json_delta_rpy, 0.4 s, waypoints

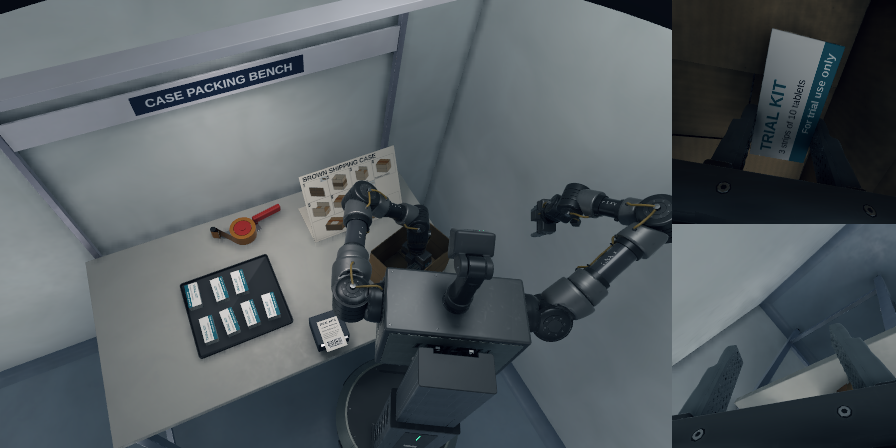R 526 -371 297, 37 0 -93, -93 0 -37, 80. L 430 16 57, -12 -12 -98, -67 -72 17, 46. Base. Camera -451 271 1649, 55 4 -83, 10 -100 2

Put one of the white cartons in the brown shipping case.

{"right": {"position": {"x": -0.5, "y": -0.1, "z": 0.2}}, "left": {"position": {"x": -2.0, "y": -2.7, "z": -21.7}, "rotation": {"roll": 0.0, "pitch": -0.1, "yaw": 0.0}, "grip": 0.56}}
